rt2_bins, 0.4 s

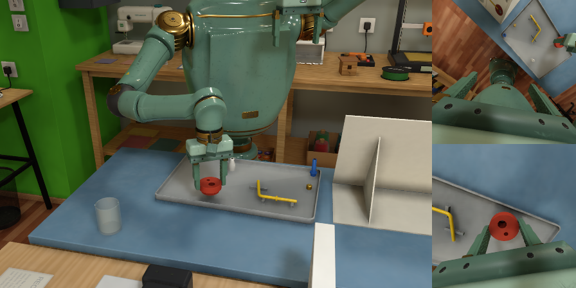R 497 -236 877, 1 0 -100, 3 -100 1, 59. L 343 59 1194, 0 0 -100, 0 -100 0, 110. Base. Camera 1391 -465 1421, -87 24 -43, 27 96 -1

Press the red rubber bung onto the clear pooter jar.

0 140 65 155 130 119 162 142 128 128 128 128 128 128 0 128 128 128
